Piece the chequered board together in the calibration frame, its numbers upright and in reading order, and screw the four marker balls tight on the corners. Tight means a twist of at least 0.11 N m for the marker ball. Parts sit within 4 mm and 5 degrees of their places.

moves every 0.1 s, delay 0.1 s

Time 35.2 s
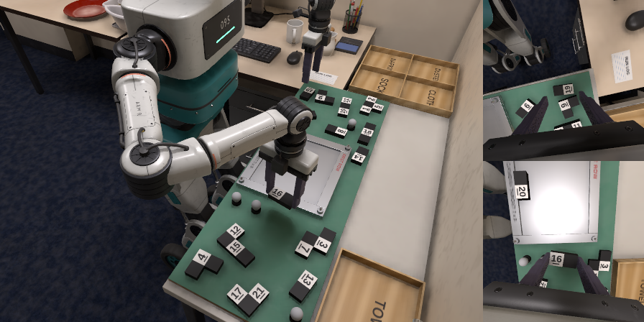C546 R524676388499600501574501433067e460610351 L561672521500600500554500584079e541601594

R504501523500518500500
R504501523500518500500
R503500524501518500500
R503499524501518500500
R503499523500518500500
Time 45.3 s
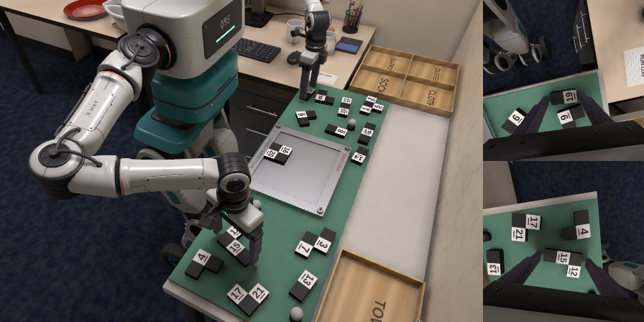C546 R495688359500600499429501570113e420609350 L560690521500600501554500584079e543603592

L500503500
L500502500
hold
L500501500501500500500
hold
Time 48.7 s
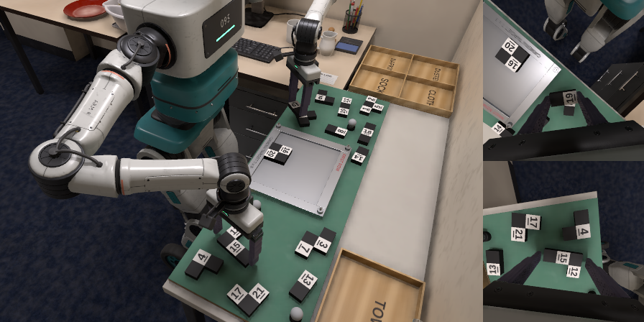C546 R495688359500600499429501570113e420609350 L544677478499600501457499590066e570600546

L489500474499482500500
L490499474500482500500
L490500474500482500500
L490501474499482500500
L490502474499483500500
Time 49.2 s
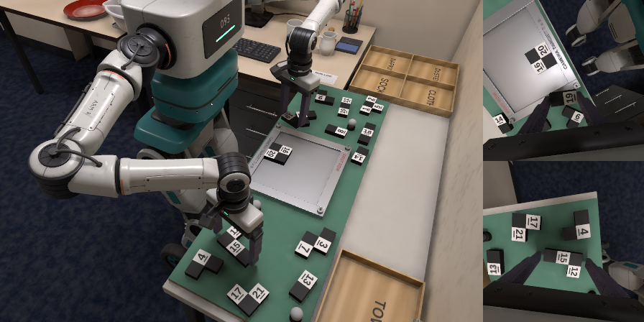C546 R495688359500600499429501570113e420609350 L538678464499600501429499570066e571602529

L490503474500483500500
L491506476500484500500
L493511482499488500500
L496514490499493500500
L499513496
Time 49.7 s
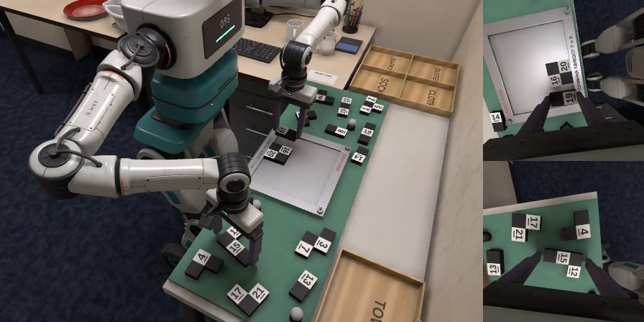C546 R495688359500600499429501570113e420609350 L534681452499600501413499549066e570604517

L500509499
L500504500
hold
hold
L500501500
L500503500500499500500
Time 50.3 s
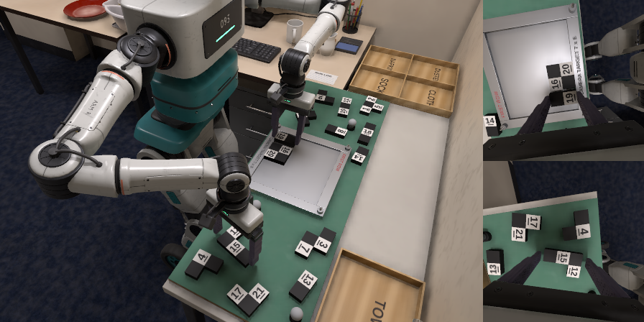C546 R495688359500600499429501570113e420609350 L533685451499600500412499547066e569607516

L499505500
L500505500
L500505500
L499505500
L499504500
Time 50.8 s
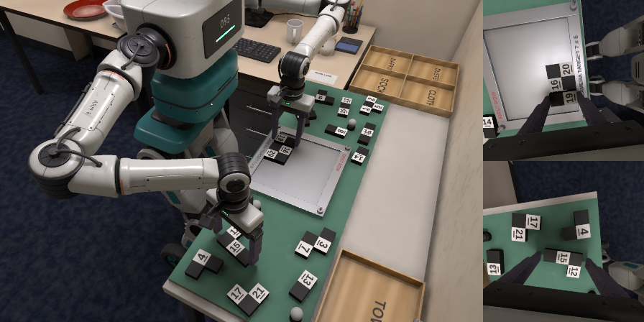C546 R495688359500600499429501570113e420609350 L533687451499600500411499546066e569608516

L498503499
hold
L499501500
hold
hold
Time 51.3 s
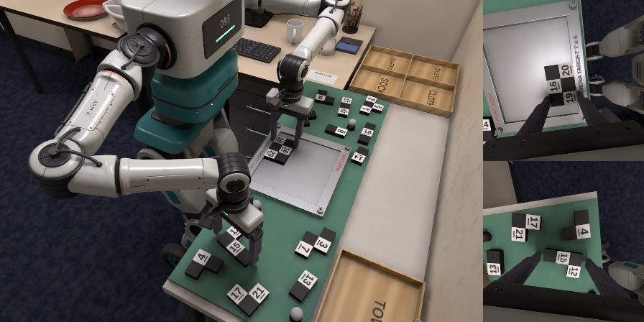C546 R495688359500600499429501570113e420609350 L533689451499600500411499546066e569609516

L500500500
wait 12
L499500499
hold
hold
hold
L499500500500500500514
L499500500500500500511
hold
hold
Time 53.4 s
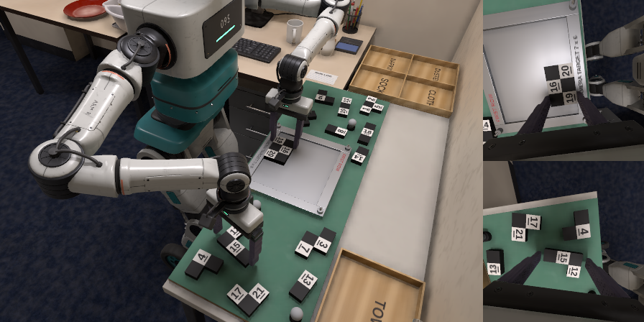C546 R495688359500600499429501570113e420609350 L532689451499600500411499546066e569609515

hold
hold
L501496500
L501487500
L503478502500498500500e502485504
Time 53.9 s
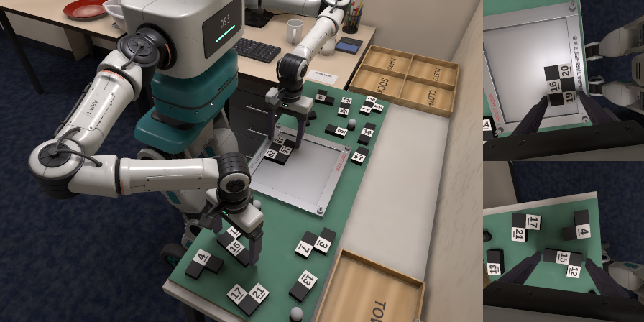C546 R495688359500600499429501570113e420609350 L532687451499600500411499546079e569609515

L507471507500494500500e503480509
Re500498499 L513471512500490500500
L520479517500486500500
L524487521500483500500
L525494523501482500500
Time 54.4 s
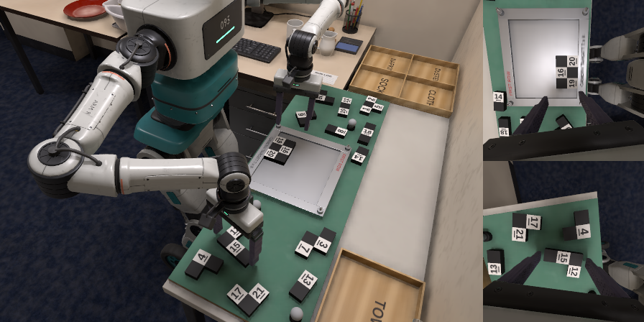C546 R495688359500600499429501570113e420608350 L541674458499600499404500526077e571600527

L524497522501483500500
L524498521500483500500
L525499521500482500500
L525500521500482500500
L524500521501483500500
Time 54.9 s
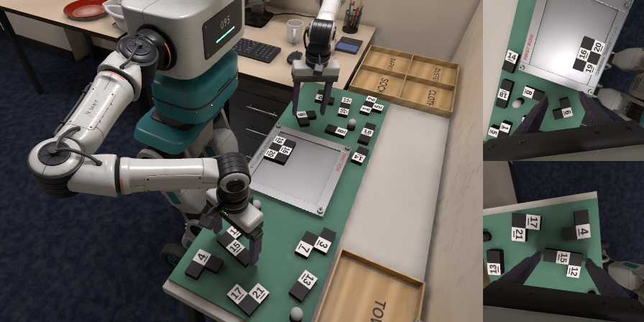C546 R495688359500600499429501570113e420608350 L553673469499600499400499496077e571600541

L524500521501483500500
L525500521500483500500
L524500522500483500500
L524500521500482500500
L524499521501482499500e494497518
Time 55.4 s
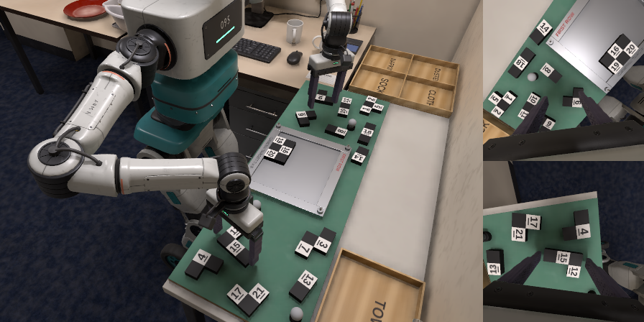C546 R495688359500600499429501570113e420608350 L568673482499600498408498460077e567600558

L524499521501483499500e493496519
L524500521500483500500e493498518
L524501521500483500500
L525500521500483499500
L524502522501483500500
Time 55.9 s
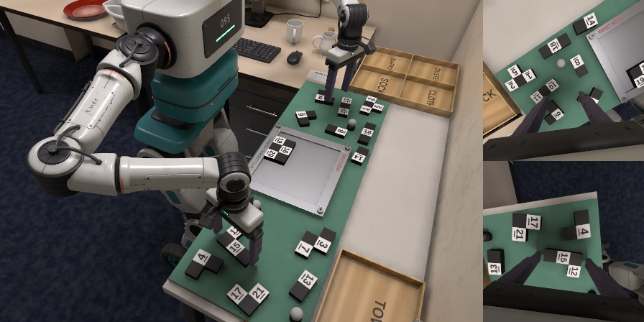C546 R495688359500600499429501570113e421608350 L581672494500600499427499432077e563600567

L524501521501482500500
L522501519500483500500
L520501517500486499500
L515503513500490499500
L508506507500494500500
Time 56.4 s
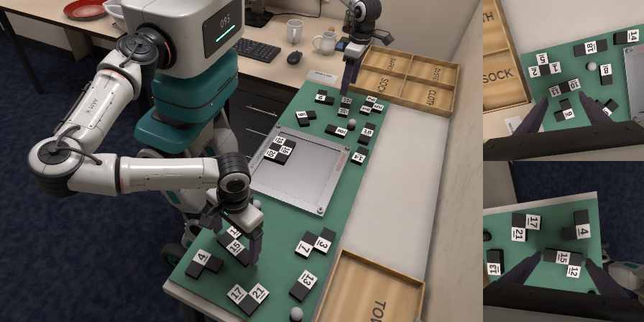C546 R495688359500600499429501570113e421608350 L592673504500600499449499414077e560600572

L503506503
hold
L501501500
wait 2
R500501500
R500503499500501500500
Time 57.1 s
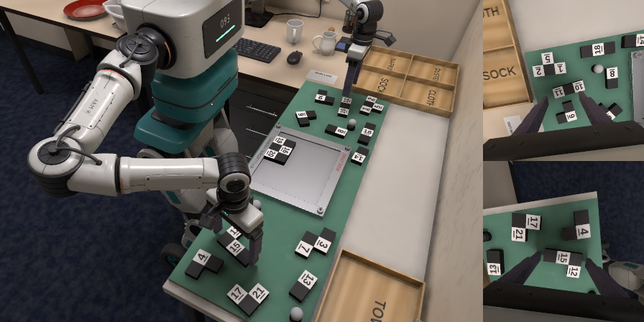C546 R495688359500600499429501570113e421608350 L593675505500600499450499413077e560601572

R501505499
R501505500
R500504500
R499504500499500500500
hold
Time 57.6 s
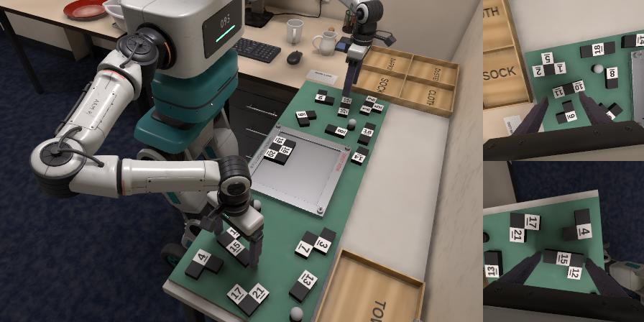C546 R495690359500600499430501571113e421608350 L593675505500600499450499413077e560601572

R500501500
hold
hold
R500500500500500500482
hold
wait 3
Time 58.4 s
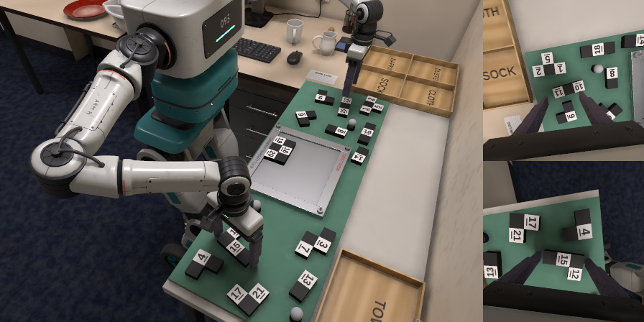C546 R495691358500600499430501571101e421608350 L593675505500600499450499413077e560601572

hold
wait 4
R500496500
R500488500
R501480503500497500500
R504476508500492500500
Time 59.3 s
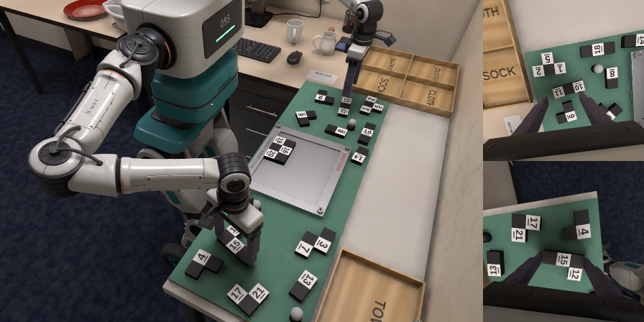C546 R495687359500600499429501571101e421608350 L593675505500600499450499413077e560601572

R507479513500487500500
R508485516500483500500
R507492513501486500500
R503497507
R501499502500499500500
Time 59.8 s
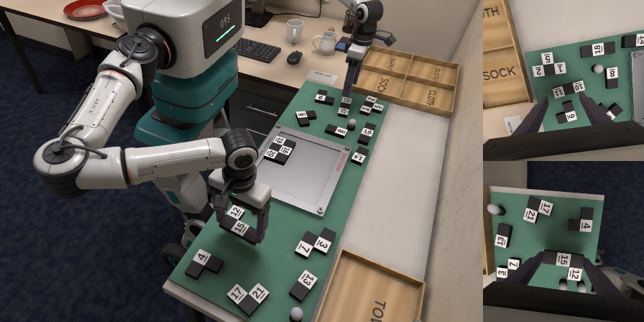C546 R498679366501600499415501552101e424608349 L593675505500600499450499413077e560601572

R500500500
hold
R502499504500496500500
R505497511500488500500
R508496517500483500500
